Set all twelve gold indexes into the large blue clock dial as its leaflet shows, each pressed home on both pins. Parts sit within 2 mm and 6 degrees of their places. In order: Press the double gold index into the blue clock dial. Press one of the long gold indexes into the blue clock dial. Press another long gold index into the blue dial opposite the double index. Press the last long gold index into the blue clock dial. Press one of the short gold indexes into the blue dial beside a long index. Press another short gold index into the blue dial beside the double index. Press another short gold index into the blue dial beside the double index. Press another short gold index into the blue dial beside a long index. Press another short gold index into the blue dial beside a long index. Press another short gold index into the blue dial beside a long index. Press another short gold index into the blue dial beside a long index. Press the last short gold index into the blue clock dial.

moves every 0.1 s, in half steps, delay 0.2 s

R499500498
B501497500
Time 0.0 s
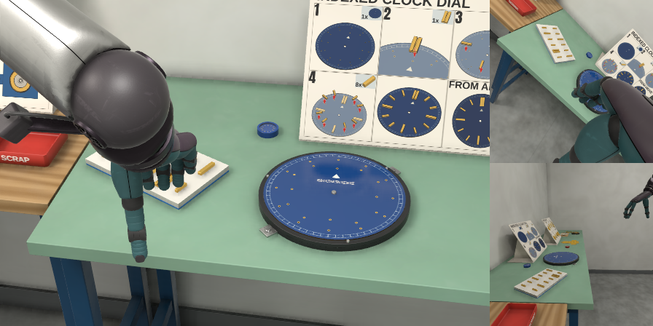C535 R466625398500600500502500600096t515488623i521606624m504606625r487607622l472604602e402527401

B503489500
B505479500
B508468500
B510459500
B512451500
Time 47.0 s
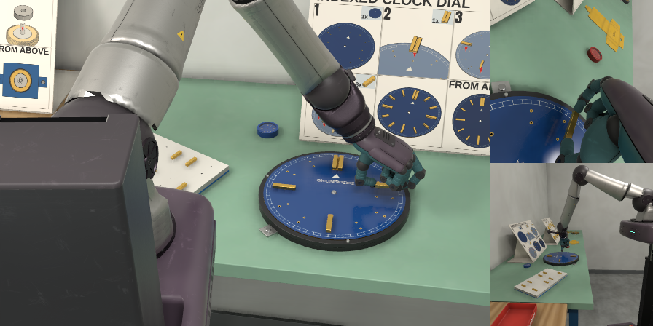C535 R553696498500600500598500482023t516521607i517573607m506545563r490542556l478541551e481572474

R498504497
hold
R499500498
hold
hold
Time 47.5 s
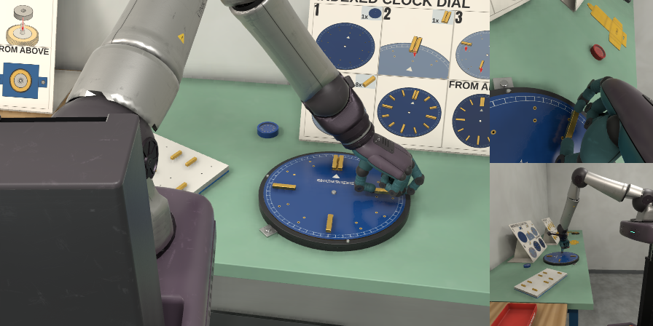C535 R553699498500600500598500482023t516521607i517573607m506545563r490542556l478541551e481574475

hold
hold
R496498498
hold
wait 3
R499500498500502500500
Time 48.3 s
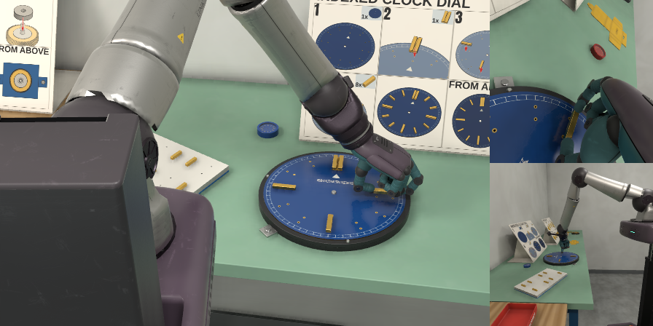C535 R552699498500600500598500482023t516521607i517573607m506545563r490542556l478541551e481574475

R499502498500504500500
R499506498
R499506498
R499506498500502500500
R499504498
R500506500
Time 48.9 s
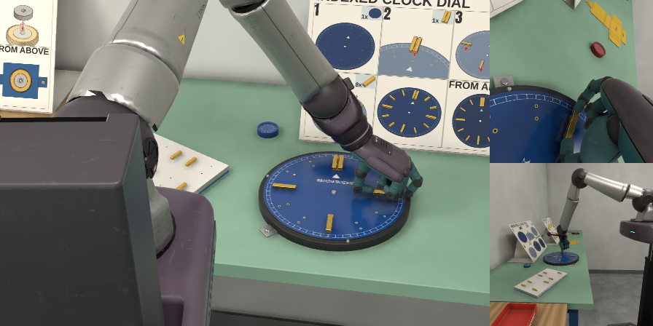C535 R552700498500600500598500480023t516521607i517573607m506545563r490542556l478541551e481575475

R500506500
R500508500
R499506498
R499506498
hold
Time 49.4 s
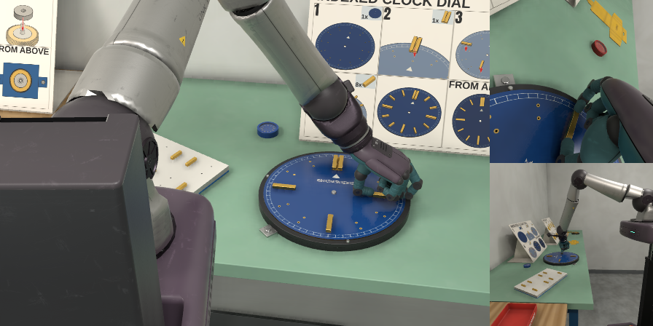C535 R552701498500600500598500480023t516521607i517573607m506545563r490542556l478541551e482576475

R499498498
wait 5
R499496498t501508498i501492498
R499494498t500500499i500499500
R499490498t500498500i500502500
R499486498t498496501i500504500
R498480497t498494502i499505501m500499503r500499502l500499501
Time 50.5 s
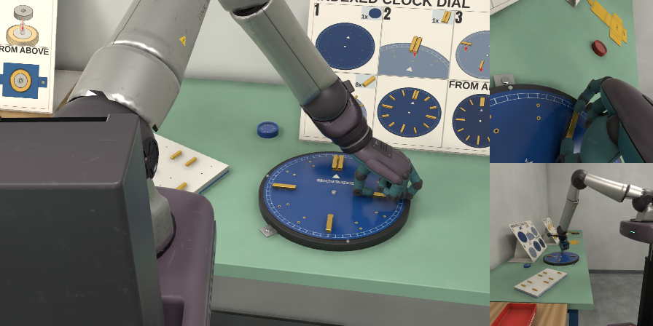C535 R552701498500600500598500480023t516521607i516573608m506545563r490542556l478541551e482576475

R498474497t501503500i500496500m500499511r500498510l501498509
R496468498500498500500t502504499i500496499l501498508
R492466499500496500500t502510497i501491497m500500505r500500504l501500504
R476466500500490500500t500501499i500498499m500500502r500500502l500500502
R454472501500484500500t500505499i501494499m500500499r500500499l500500499
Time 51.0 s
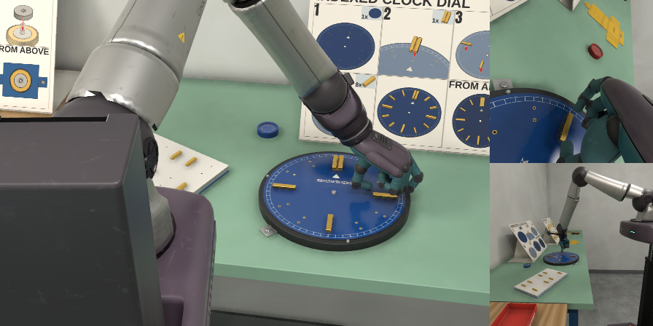C535 R552696498500600500598500480023t516520607i517573607m506543573r490540565l479539559e481570473

R423482506500474500500t501499501i500501502m500500501r500500501l500500501e426474507
R397490511500464500500t500502500i500497500e396484513
R368496516500454500500t500499501i499502501r500500501e358496516
R352498518500448500500t500499500m500500501e331510511
R342498518500444500500e308524501
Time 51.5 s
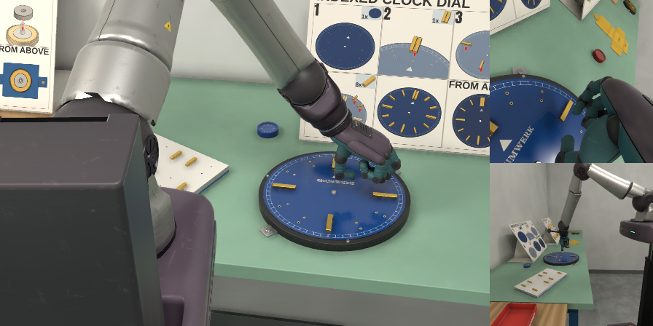C535 R540692499500600500600500495017t517524606i517569607m506543573r490540565l479539559e470566474

R340498517500442500500i500501500e295540486
R336498515498442501500e295550466
R337498517500442500500e305554446
R338500518500442500500e326550431
R344502519501444502500e351546423
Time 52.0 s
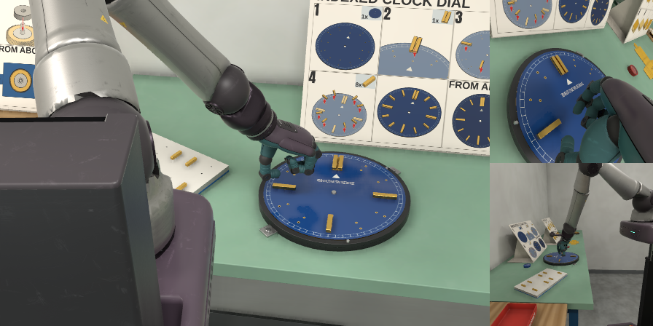C535 R507691503500600500594500535019t517523606i517570608m506543574r490540566l479539559e429571473

R354504517501446502500e377540421
R368508512501452502500
R394514507500462500500
R420520506500470500500
R452524502500482500500
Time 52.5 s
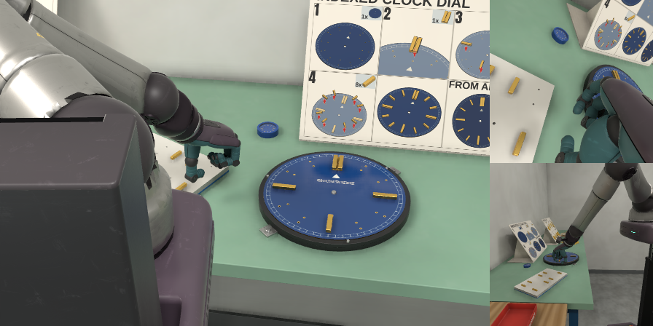C535 R473692507500600500572500570019t517523606i517570608m506543574r490540566l479539559e397581457

R476528500501490502500
R489524498
R496518498
hold
R502504499500500500500
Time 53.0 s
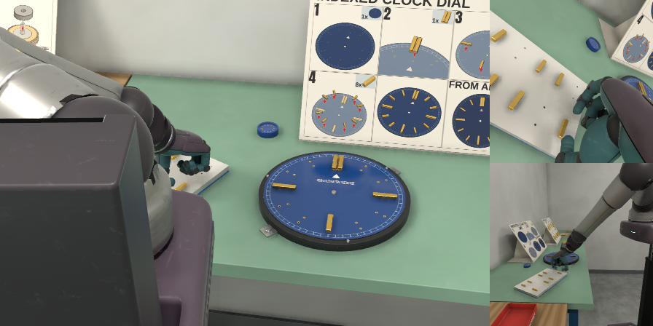C535 R462697508500600500561500579019t517523606i517570608m506543574r490540566l479539559e389590451

hold
hold
R503498498
hold
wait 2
R503498498
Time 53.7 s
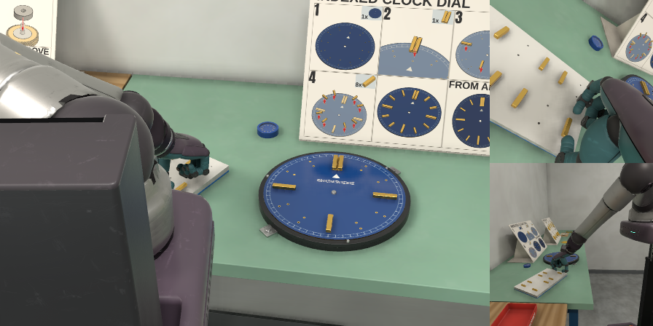C535 R462698508500600500561500579019t517523606i517570608m506543574r490540566l479539559e388591451

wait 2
R503506498
R503512498
R502518499
R502518499
R502516499
R502510499t501505500i501495500
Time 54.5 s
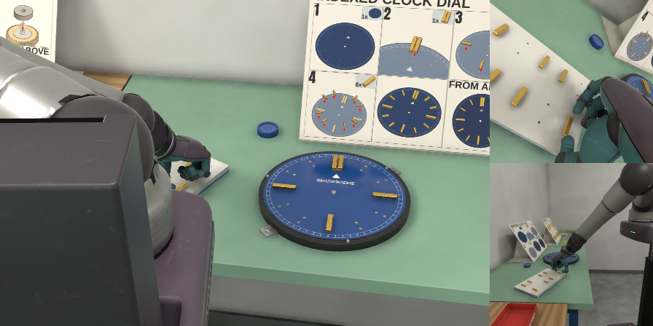C535 R462700508500600500561500579019t517523606i517570608m506543574r490540566l479539559e388593451

hold
hold
Rt500498500
Rt500503498i500495498m500500499r500500499l500500499
Rt500509497i501490496m500500497r500500497l500500497
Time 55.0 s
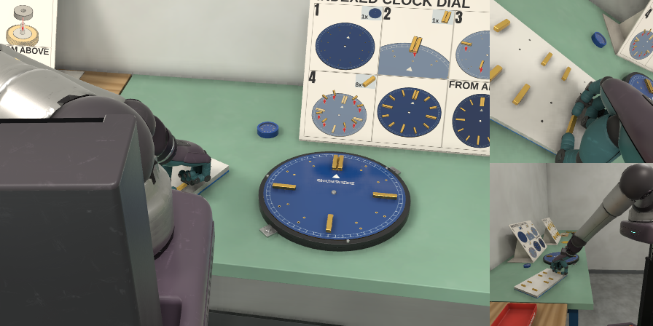C535 R462702508500600500561500579014t517526606i518567607m506543574r490540566l479539559e388596451

Rt501515495i502487494l501500497
Rt501514495m500500497r500500497
Rt502516494i503485494m500500497r500500497l501501498
R502498496m500500497l501501498
R502494496i503485493m500500497r500500497l500500498
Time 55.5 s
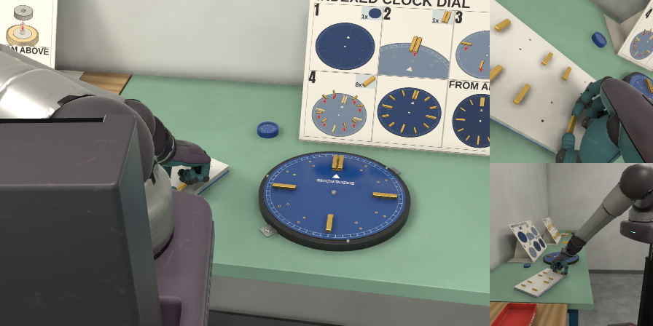C535 R462702508500600500561500579013t517527606i517566607m506543571r490540562l479539556e388596451

R500490497m500500497l500500498
R502480499m500500497r500501497l500500498
R506464498
R512450499500502500500m500500497r500501498l500501498e520440508
R530450498500504500500
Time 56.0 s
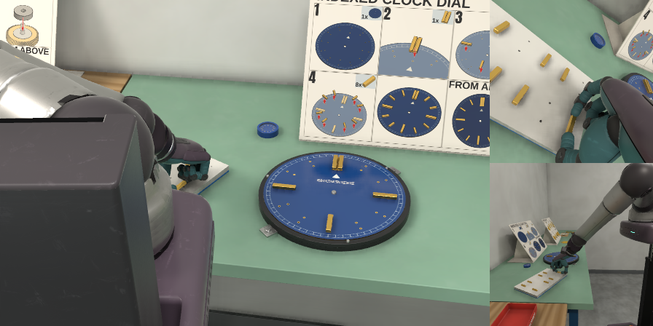C535 R462699508500600500561500579012t518527607i519565608m507544566r490541558l479540553e388593451

R550460498500508500500
R579476500500514500500m500501499r500501499l500501499
R603488502500520500500
R630494502500524500500
R648496504500526500500m500501500r499502499e601498582
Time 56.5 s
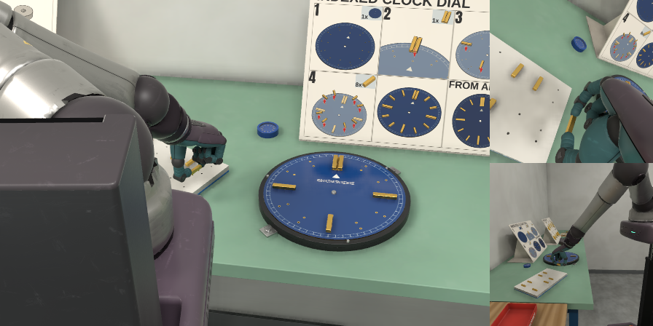C535 R472692508500600500565500576013t518527607i519565608m507544563r490542556l478541551e393585455

R662496502500528500500
R666498501500530500500
R668498500500530500500
R668498500500530500500
R666496501502530499500
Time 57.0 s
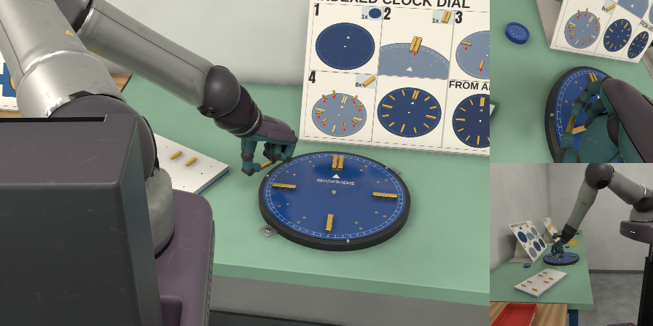C535 R508692509500600499581500559013t518527607i519565608m507545563r490543556l478542551e421584475

R663498500502530499500e670468527
R652500499502528499500e677460510
R638500499502524499500e658474500
R612502501502520499500e598510503
R582506500500514500500e546538509
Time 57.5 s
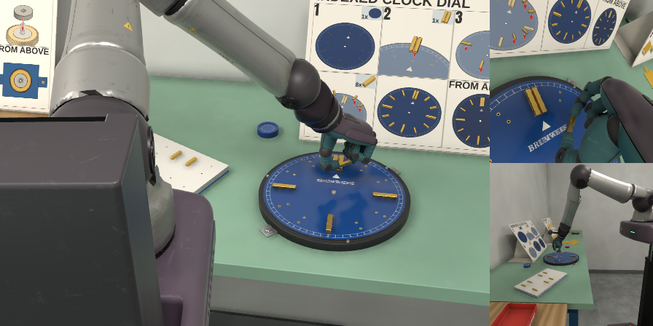C535 R542692510500600500592501540013t518527607i519565608m507545563r489543556l478542551e457578480

R549514499500510500500e520542510
R528520497
R510524497
R503526498
R499522496
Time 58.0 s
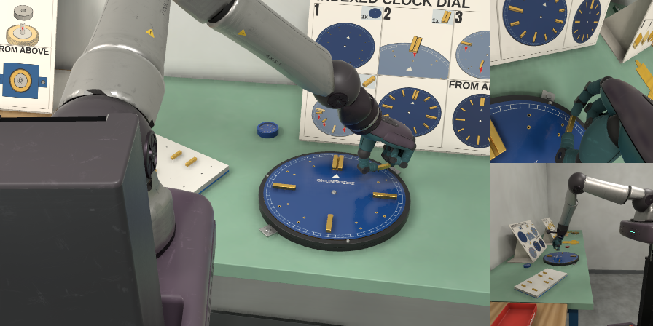C535 R553695510499600500594501534013t518527607i519565608m507545563r489543556l478542551e464584481

R499516496
hold
R499504498
hold
hold
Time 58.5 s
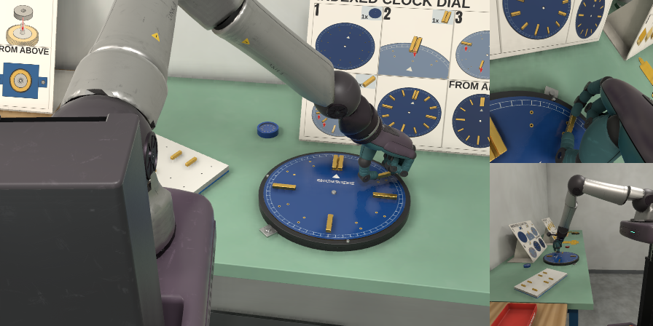C535 R554699510500600500594500533013t518527607i519565608m507545563r490543556l478542551e467586482

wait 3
R498498497
hold
R498500497
R498500497
hold
hold
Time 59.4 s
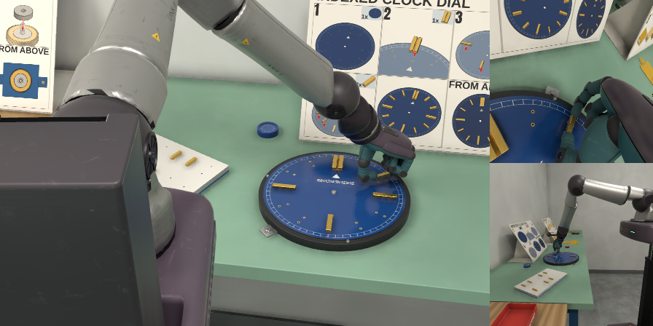C535 R553699510500600500594500534013t518527607i519565608m507545563r490543556l478542551e467586482

hold
R500498497500502500500
R499500496500504500500
R499502496500504500500
R499504496
R500504497
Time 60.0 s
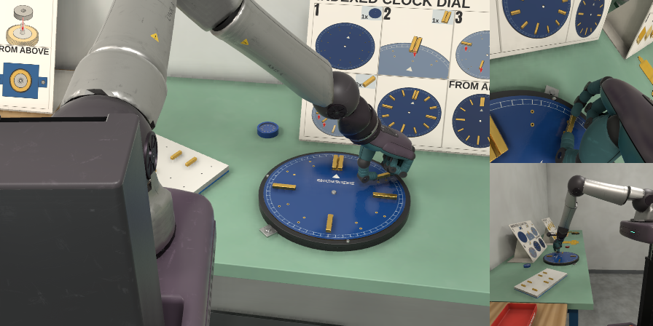C535 R553699510500600500595500532013t518527607i519565608m507545563r490543556l478542551e466586482

R500504497
R499506498
R499506498
R499506498
R499506498
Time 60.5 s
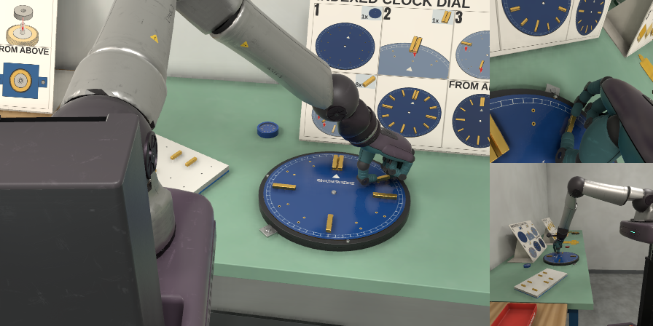C535 R553700510500600500595500532013t518527607i519565608m507545563r490543556l478542551e466588482

R499506498
R499506498
R499500498
hold
hold
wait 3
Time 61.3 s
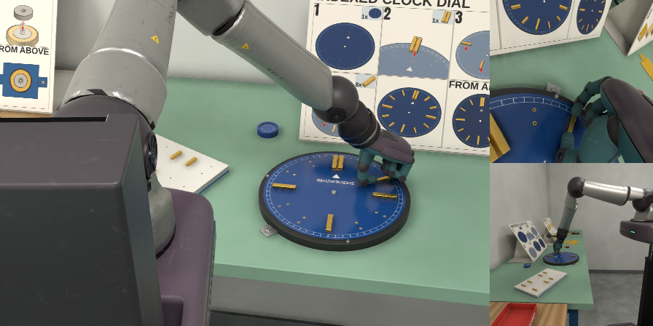C535 R553701509500600500595500532013t518527607i519566608m507545563r490543556l478542551e466588482

R499498498t502512495i501488495
R498496497t500504499i500496499
R499492496t500499500i500501500
R499488496t500496501i500503500
R500480497t500494500i500505499
R500474497t500498500i500502500m500499503r500498502l500499502
R496468498t499499499i499502500m500498507r500499504l500499503
R492464499m500498507r500498507l501498506
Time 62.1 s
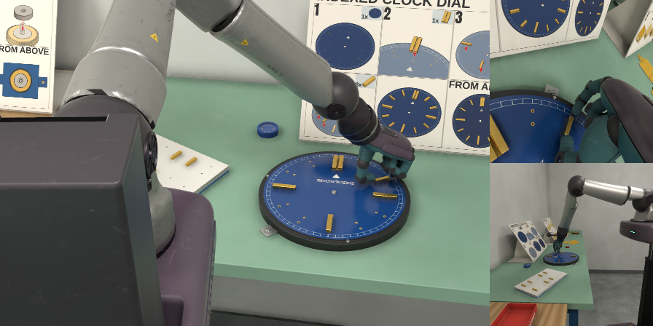C535 R553699510500600500595500532020t518523607i518570608m507545563r490543556l478542551e466587482

R477466502500496500500m500500506l501499504
R456472507500492500500i499500500m500500505r500500504
R426482514500484500500r500500502l500500502e469452488
R398490519500480500500r500500502e433468492
R372494524500474500500l500500502e390492495
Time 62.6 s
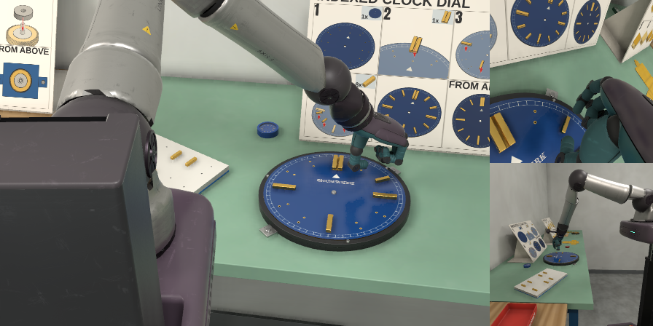C535 R548692511500600500594500534019t517523606i517570608m507543573r490541563l478540556e462581481

R353496525500472500500r500500502
R346498530500470500500r500499501l501500501
R344500534500470500500
R344500534500468500500
R345500531500468500500l500499501
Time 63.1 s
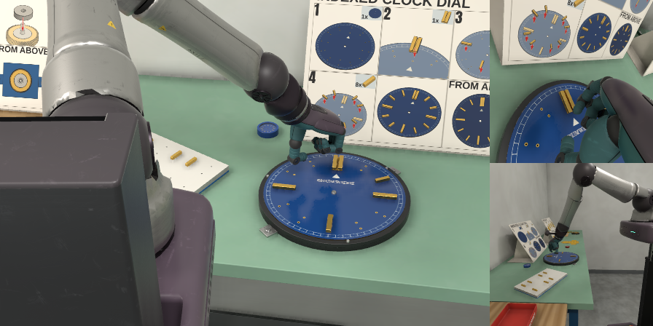C535 R519691517500600500585500552019t517523606i517570608m506543574r490541566l478540559e440579479

R345498528500470500500
R346498530500470500500
R358502529500472500500e431488456
R371510527501474502500e446492463
R396518521501480502500e458506473
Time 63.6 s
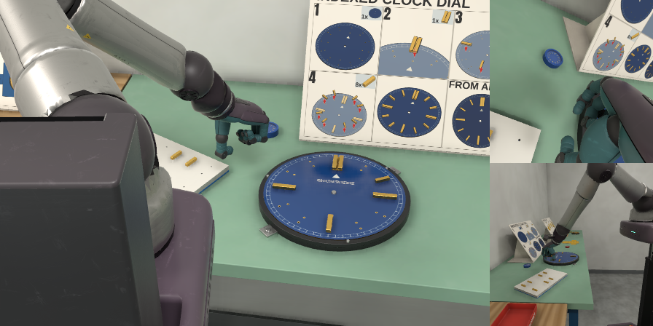C535 R485691524501600500571500570019t517523606i517570608m506543574r490540566l478539560e415579470

R423522513501484502500e463518480
R453526507500490500500e473528490
R474526504e483530497
R488522501e491526501
R496518498e494522502
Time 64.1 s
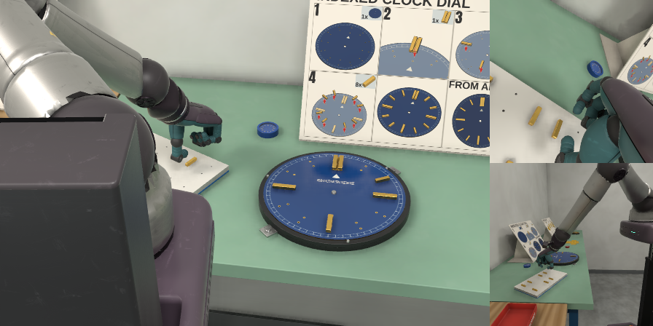C535 R466695528500600500561500579019t517523606i517570608m506543574r490540566l478539560e405581464

Re496514501
hold
hold
hold
hold
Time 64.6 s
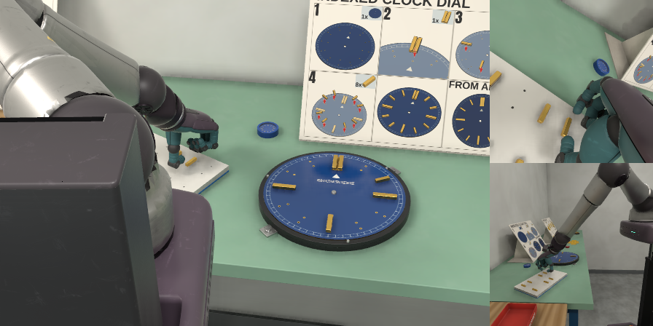C535 R465698528500600500561500579019t517523606i517570608m506543574r490540566l478539560e403585464

hold
R504498499
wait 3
R502504499
R503510498
R503516498
R500518497
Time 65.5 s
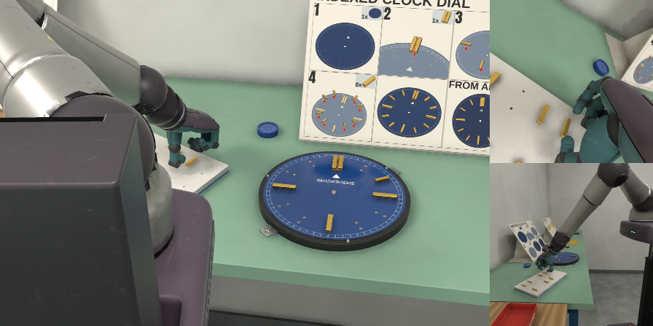C535 R466699528500600500561500579019t517523606i517570608m506543574r490540566l478539560e403586464

R500516497
R500512497t501505500i501495500
hold
Ri501495500
Rt500498500i500499500
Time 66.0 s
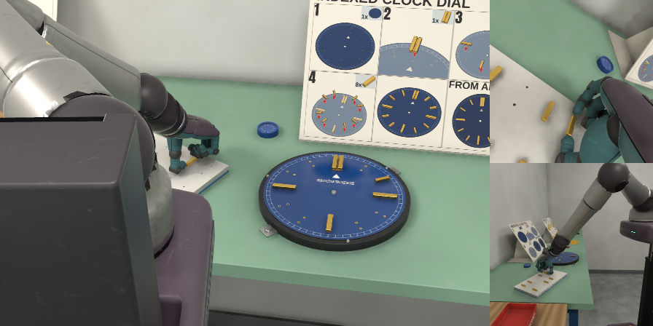C535 R465702528500600500561500579016t517525606i517568608m506543574r490540566l478539560e402590464

Rt500503498i501495498m500500499r500500499l501501499
Rt500510496i501489495m500500497r500500497l501500497
Rt501515494i502486493l501500497
Rt501514495m500500497r500500497l501500497
Rt502515494i503485493m500500497r500500497l501501497
R503498498m500500497
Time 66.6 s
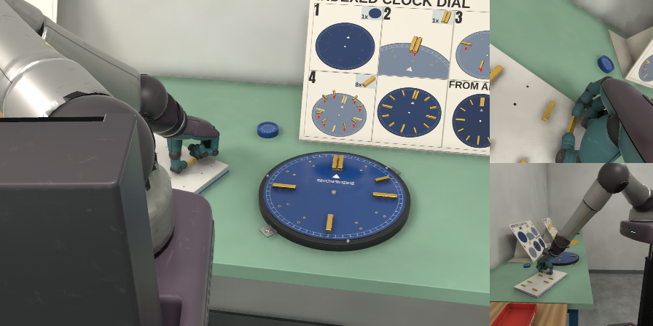C535 R465702528500600500561500579013t517527606i517566607m507543571r490540563l479539557e402590464

R503494498t501515494m500500497r500500497l500500498
R502488499m500500497r500501497l500500498
R502480499
R506464498m500500497r500501498l500501498
R512452496
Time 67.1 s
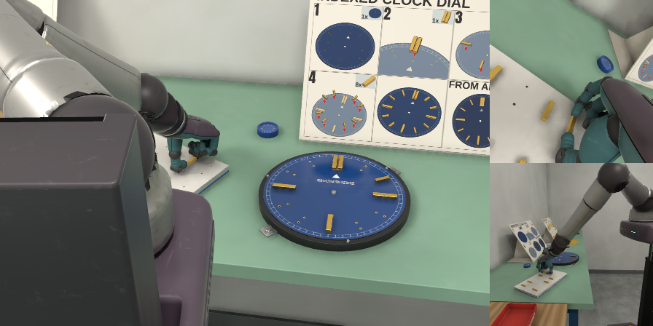C535 R466701528500600500561500579012t518527607i518565608m507543567r490540559l479540554e402589464

R531450495
R556458492m500501499r500501499l500501499
R591472489
R622482484498502501500e545524539
R645490482m500501499r499501499e565538552
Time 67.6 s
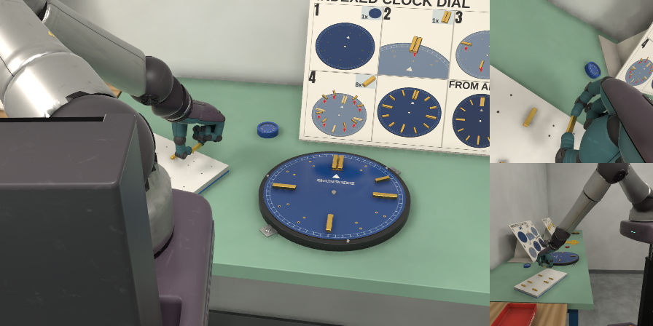C535 R472692528500600500561500579013t518527607i518565608m507544563r490541557l478541551e406582465

R658496480500504500500e578542557
R664500480
R666500481
R665502482503502500500
R662502482501504502500
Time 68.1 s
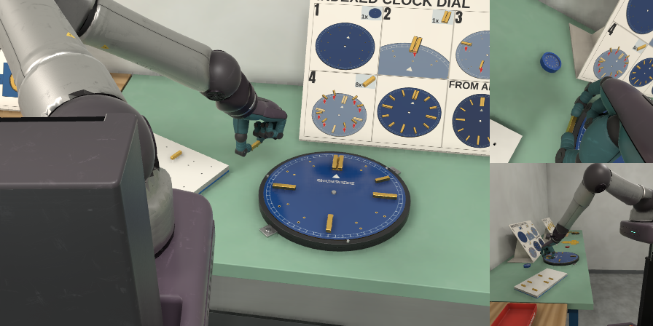C535 R500691524500600499563500578013t518527607i518565608m507545562r489542556l478542551e418589474

R652500481
R640498482500504500500
R615500486
R589506490e570530508
R555514495e545528504
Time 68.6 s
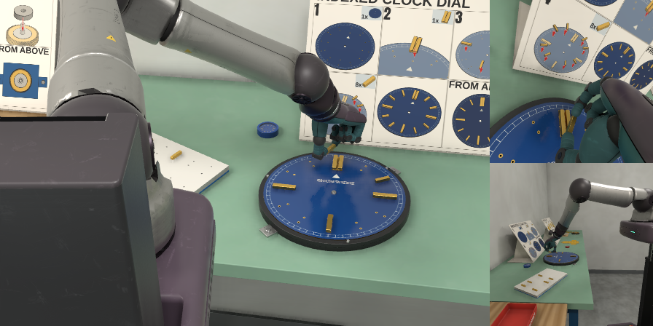C535 R533691521499600499564501577013t518527607i518565608m507545562r489542556l478542551e444595483

R532522497
R513526498
R506526498
R502524499502500499500
R500518500
